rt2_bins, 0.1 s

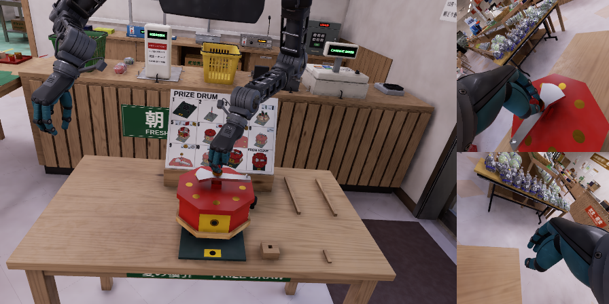R 387 -341 1142, 0 0 -100, 92 -38 0, 22, tips 15 29 124, 24 66 126, 7 65 125, -10 41 66. L 294 84 1025, 0 -2 -100, -92 39 -1, 7, tips 14 -33 124, 24 -54 125, 6 -55 124, -10 -43 56. Base. Camera 1110 123 1516, -88 -1 -47, -7 99 10

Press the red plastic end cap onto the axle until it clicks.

0 128 128 128 128 128 128 197 128 128 128 128 128 128 128 128 128 128 128 128 128 127 131 128 128 128 255 128 129 129 129 127 129 128 128 128 128 128 128 128 128 128
